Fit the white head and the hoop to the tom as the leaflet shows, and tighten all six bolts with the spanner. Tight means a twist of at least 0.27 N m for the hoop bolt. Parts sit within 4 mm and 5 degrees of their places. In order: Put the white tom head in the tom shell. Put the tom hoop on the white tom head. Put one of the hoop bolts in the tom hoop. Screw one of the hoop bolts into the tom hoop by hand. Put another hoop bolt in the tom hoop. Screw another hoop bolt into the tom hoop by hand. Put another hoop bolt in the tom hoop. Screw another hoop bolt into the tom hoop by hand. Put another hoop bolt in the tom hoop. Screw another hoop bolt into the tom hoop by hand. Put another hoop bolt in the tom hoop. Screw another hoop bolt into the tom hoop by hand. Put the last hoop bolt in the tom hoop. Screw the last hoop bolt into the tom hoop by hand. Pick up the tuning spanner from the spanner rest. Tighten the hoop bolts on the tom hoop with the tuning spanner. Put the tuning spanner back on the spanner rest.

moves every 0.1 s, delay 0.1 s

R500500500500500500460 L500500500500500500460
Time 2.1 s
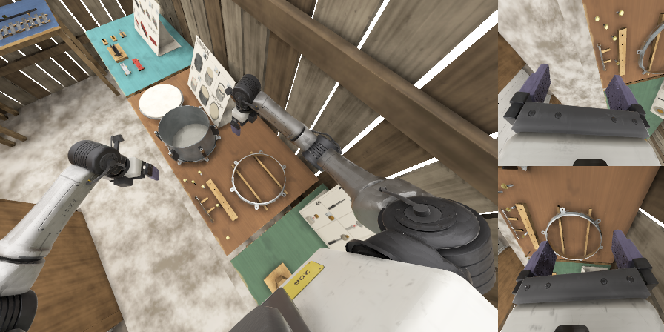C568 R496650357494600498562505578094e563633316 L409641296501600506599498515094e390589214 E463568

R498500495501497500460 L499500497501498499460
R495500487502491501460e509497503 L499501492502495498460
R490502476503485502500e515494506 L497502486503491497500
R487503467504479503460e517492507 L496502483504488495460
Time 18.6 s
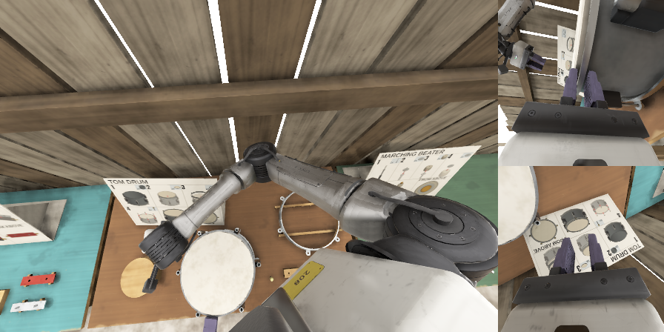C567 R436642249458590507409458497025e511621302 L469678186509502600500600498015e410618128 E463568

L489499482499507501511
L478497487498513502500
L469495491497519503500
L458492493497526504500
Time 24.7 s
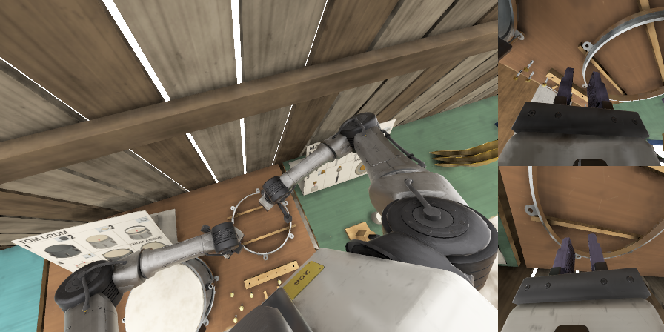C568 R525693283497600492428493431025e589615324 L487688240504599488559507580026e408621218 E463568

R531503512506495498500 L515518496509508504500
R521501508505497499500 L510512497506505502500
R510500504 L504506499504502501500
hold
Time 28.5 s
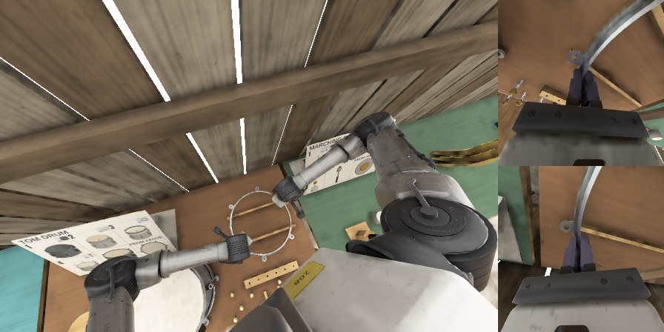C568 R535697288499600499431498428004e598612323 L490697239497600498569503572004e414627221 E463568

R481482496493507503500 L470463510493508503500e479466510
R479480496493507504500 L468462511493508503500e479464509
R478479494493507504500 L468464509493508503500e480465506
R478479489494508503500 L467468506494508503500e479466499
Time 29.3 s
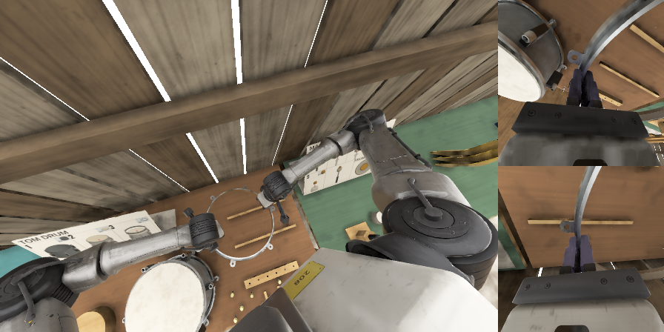C568 R517680279489598484416483448004e590613325 L462669244488598484583519552004e396599221 E463568

R476483469502508496500 L465494484502509496500
R476484467503508495500 L466496483503509496500
R475485466503508495500 L466497483503509496500
R474485467503508496500 L466497484503509496500
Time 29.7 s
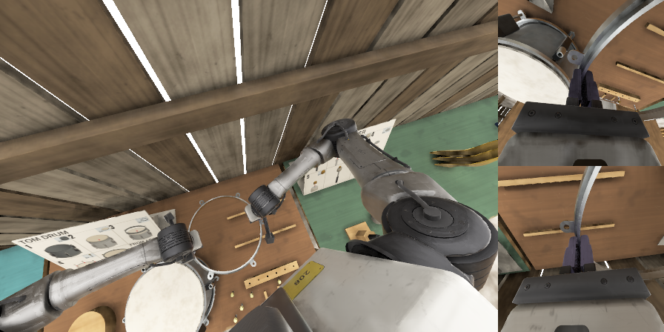C568 R506673266493599488409489459004e573623323 L447666238492599488590513541004e385590205 E463568

R474484467503508496500 L467497484503509496500e487481456
R474484466503508496500 L468497485503509495500e490480457
R473483466502508496500e442505480 L468496485503509495500
R473483465502508496500e434490486 L468496484503509496500
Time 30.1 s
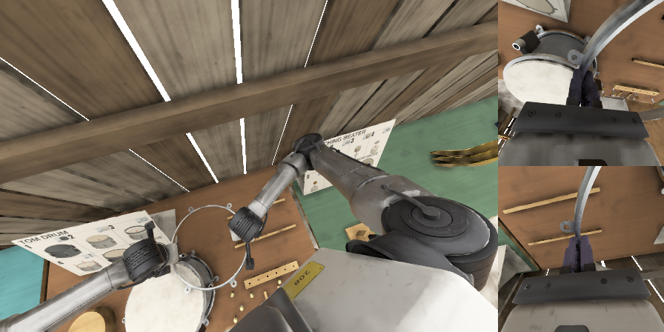C568 R495667251499600494404497471004e550632314 L433665231497600493595504529004e379582185 E463568

R472483466503508496500e430478488 L468495485503509496500
R472485466502506496500e432472486 L470496483503507496500
R472487467502505497500e441475481 L472497481502506497500e505495455
R475492470502501498500e459491474 L475499476502502498500e508500453
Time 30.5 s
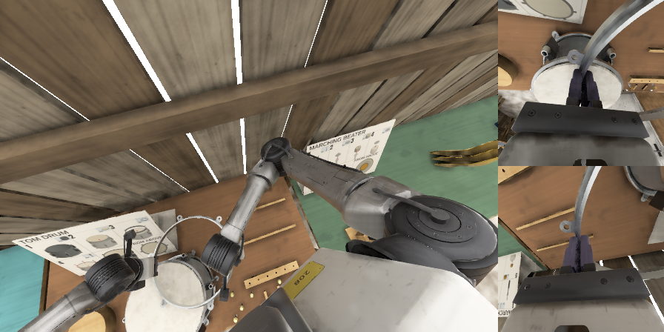C568 R483660236505600498402505483004e521625308 L419664224504600498598497518004e379576166 E463568

R476496472501498499500e472502471 L478500470501498499500
R478500477501494500500e479502475 L481501466501495500500
R480503481500491502500 L484502464500492501500
R482507483500489503500 L488503460500489502500
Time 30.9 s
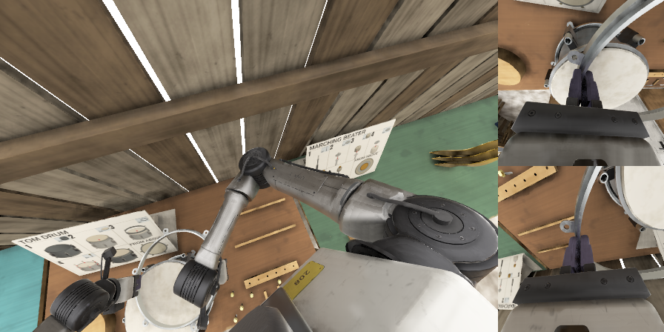C568 R473658224508600500402508482004e507623296 L409663211506600501598494519004e383575145 E463568

R483509485500487503500 L490504458500488503500
R482509485499486503500 L492504456499487502500
R482509486499487502500 L493504458499487502500
R483508488500488502500 L494503462500488502500
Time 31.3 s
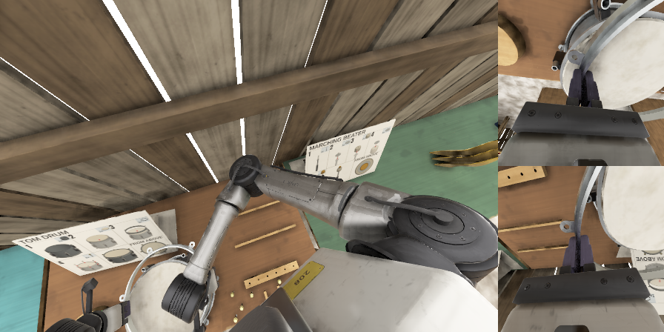C568 R465662217504600501407504464004e500621290 L404666193503600501593497536004e392573126 E463568

R485507489500490502500 L495502467500490502500
R488505491500492502500 L497502475499493502500
R492503494500495501500 L498501483499495501500
R495501497500497501500 L499500492
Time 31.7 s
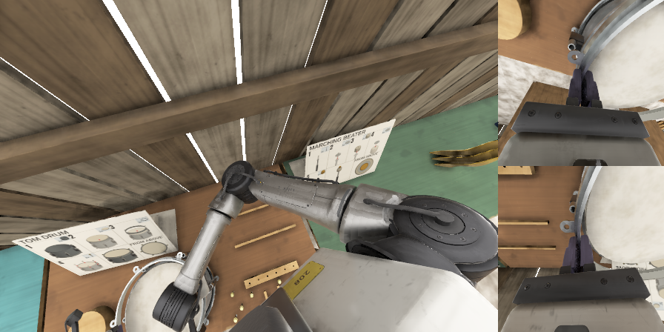C568 R459666212501600501413501450004e496619284 L402667179499600501587500550004e401570114 E463568

hold
L500500500
R500499500
E501500
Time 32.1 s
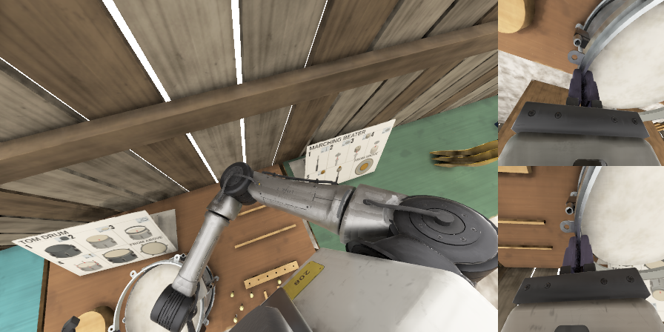C568 R458666211501600501414501448004e495619284 L402667177499600501585500552004e403570113 E463568

L500499500 E512500
E534499
E562498
E591496
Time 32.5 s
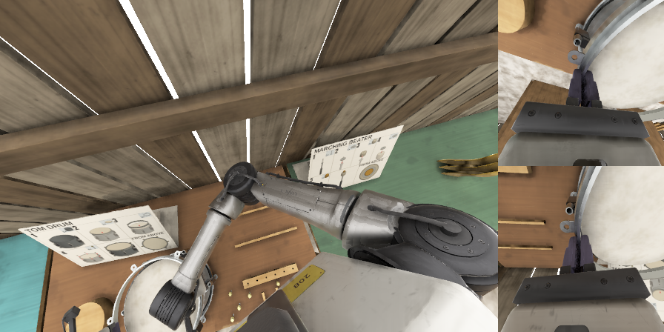C568 R456666213501600501412501452004e498619284 L399667181499600501588501548004e397570118 E467568

E618495
E640495
E656494
E666494
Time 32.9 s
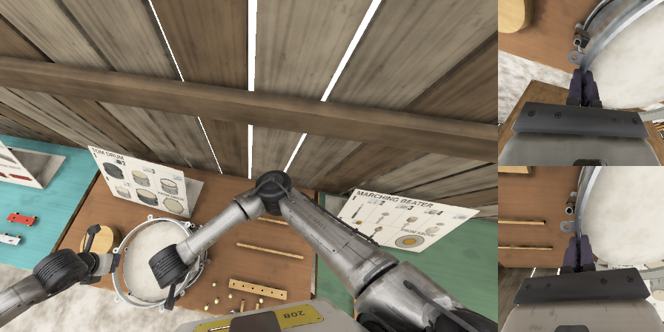C567 R455669237501600500400501497004e523622281 L389670233499600501600501504004e358572178 E497567

E669494
E665494
E654494
E637495
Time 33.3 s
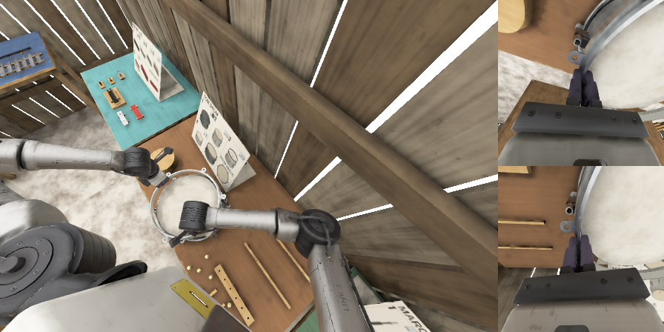C566 R465666268501600500423501564004e546619255 L414667309500600501577501436004e354570288 E538565

E614496
E586497
E555498
hold
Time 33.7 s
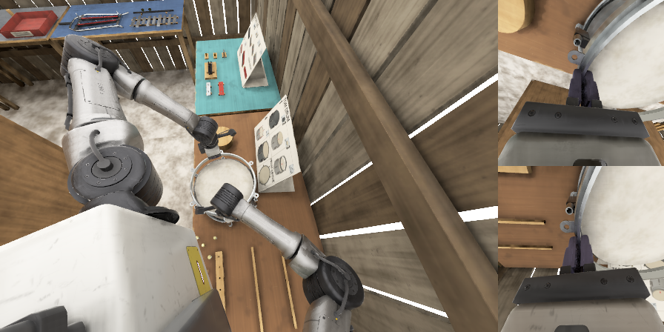C564 R484666283500600499466501594004e548618232 L461667345501600501534501406004e398569357 E566564

hold
hold
hold
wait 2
R500500500 L500500500
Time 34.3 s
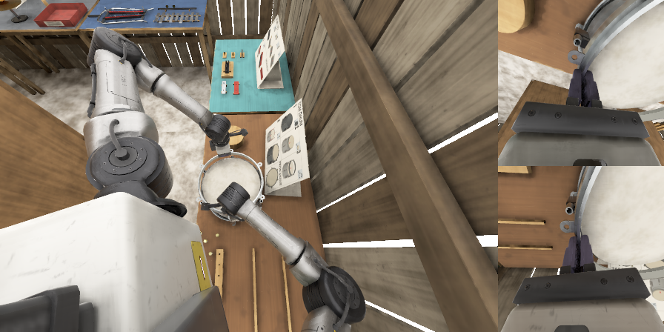C564 R487666282500600499475501597004e546619225 L470668345501600501526501403004e409570363 E570564

R500503499 L500503499
R500507498 L500507498500502500500
R500509498 L500509499
R500508499 L500508500
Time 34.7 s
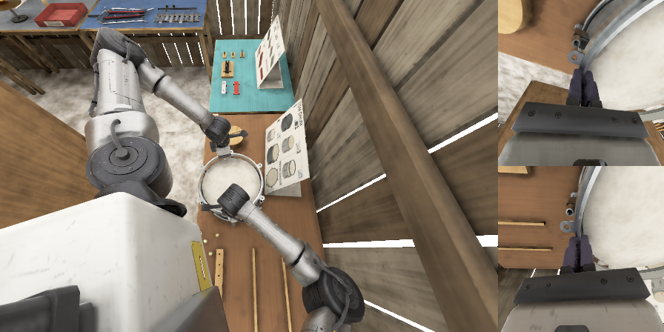C564 R487669281501600500475501597004e546620224 L470670344501600501525501403004e410570363 E570564

R500507500 L500507501
R500506500 L500506501500501501500
R500505500 L500505500
R501505500 L500504500
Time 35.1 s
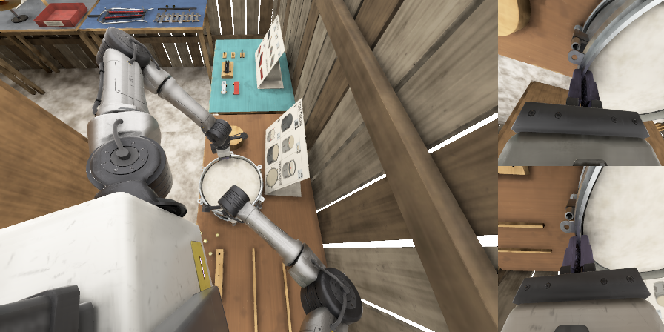C564 R487672281500600499475501597004e545621224 L470673344501600501525500403004e413571365 E570564

R500505500 L500505500
R500504500 L500504500
R500502500 L500502500
hold
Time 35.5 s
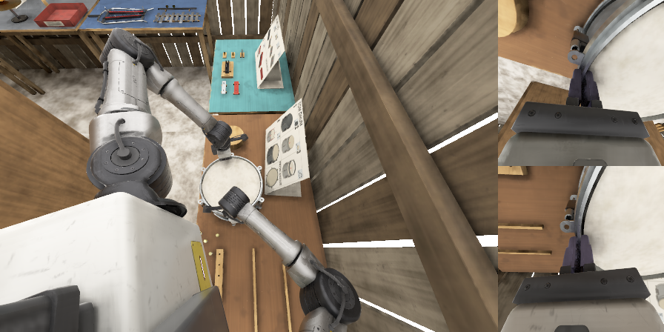C564 R487674281500600500475501597004e545622224 L470675344501600501525501403004e415572365 E570564

hold
L500499500
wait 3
R500500500500500500514 L500500500500500500514
R500500500500500500510 L500500500500500500510
R500500500
hold
hold
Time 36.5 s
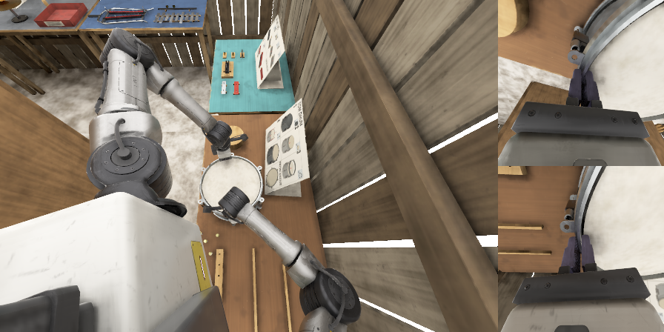C564 R487674281500600500475500597011e545622223 L470675344501600501525501403006e415572365 E570564

hold
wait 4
R500500499
L500500499
hold
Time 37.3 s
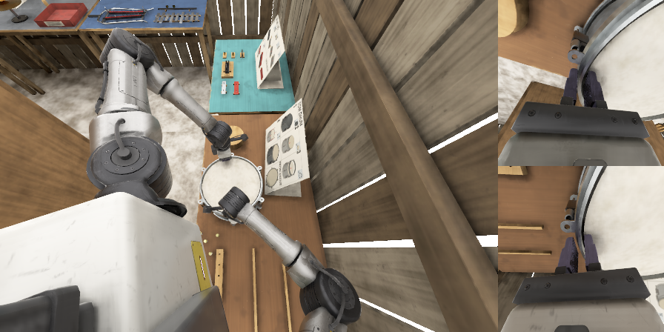C564 R487674281500600500475500597014e545622223 L470675344501600501525501403014e415572365 E570564

hold
hold
R500490500 L500489500
R500482500 L501478501
R497481495502498505500 L509471503502500498500
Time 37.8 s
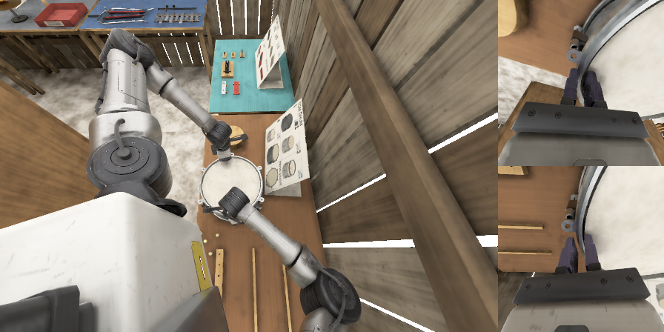C564 R487673281500600499475501597014e545622224 L470673344501600501525501403014e414571365 E570564

R493488485503496510512 L520471503505500495512
R488504472502495513500 L536475503508500491500
R480518463500494513500 L547480505511500489500
R475522455496495509500 L549483505511500488500
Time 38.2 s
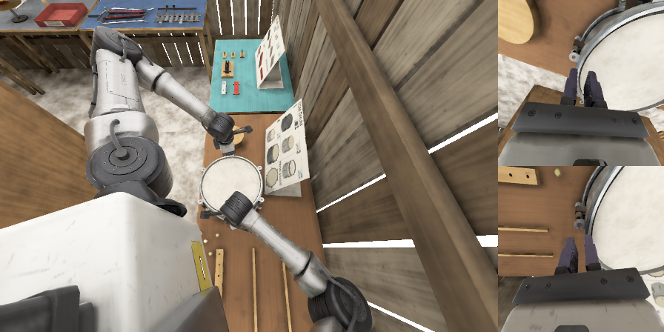C564 R484668275488599502471494595014e549623217 L479662346508599508525506403014e411570363 E570564

R472520453493496504500e492521481 L543485504510500489500
R471517455491496501500e487519488 L531489503508500492500
R472514456490496500500 L521493502505500495500
R476511462491497499500 L510497501
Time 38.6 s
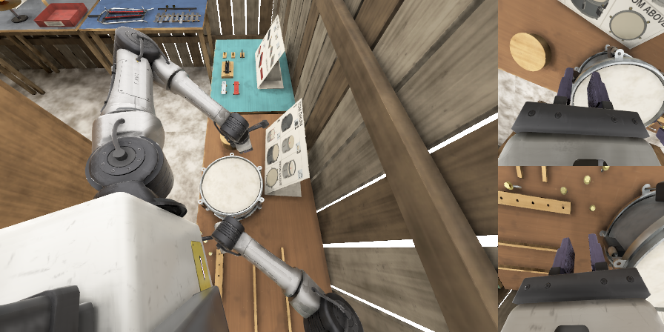C564 R473677255480598493465500594026e547632209 L497655347523595522527516405026e421572368 E570564

R480510469493498499500 L503500500501500499500
R486507478495499499500
R491504485497499500500 L499500500
R496502493
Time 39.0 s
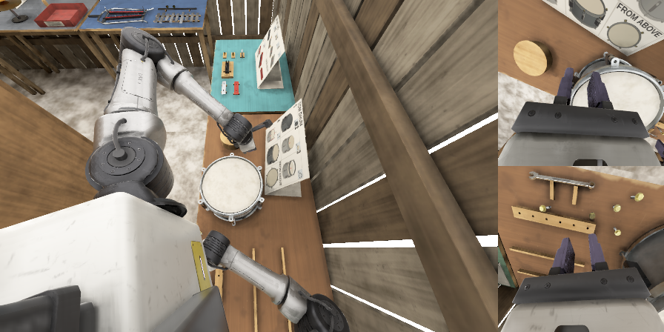C564 R464682241482597482462510592026e542637207 L499655348525594525527517405026e423572368 E570564

R498501498499500500500
R500500500
hold
hold
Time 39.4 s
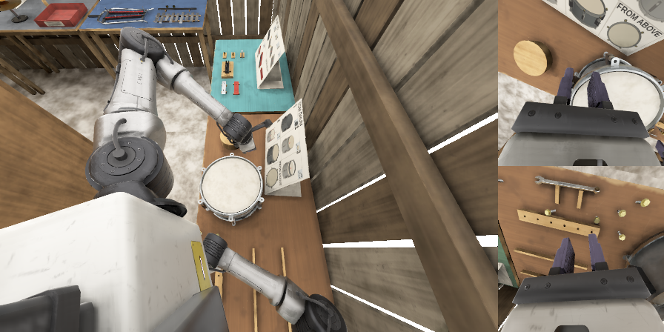C564 R463682239482596480461512591026e542637206 L499655348525594525527517405026e423572368 E570564

B499499506
R500500500 B498496517
B498493529
B497490540
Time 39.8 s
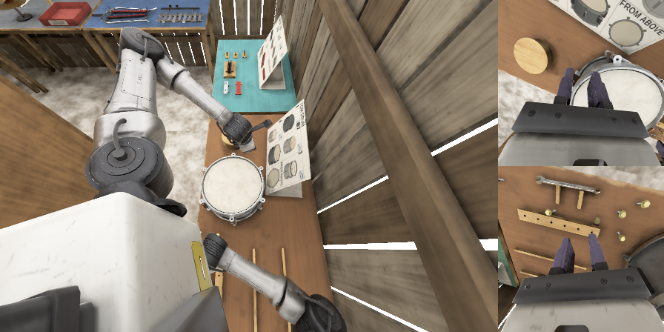C564 R463682239482596480460512591026e542637207 L498654348525594525528518406026e422572367 E570564

B495488550
B494486559
B493485566
B491484572
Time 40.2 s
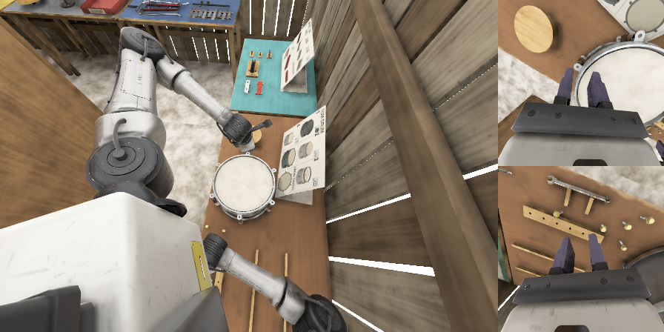C565 R462680240482596480460512591026e541636208 L497653349525594525529518406026e420570368 E570564

B489483576
B488483577
B488484577
B487485576
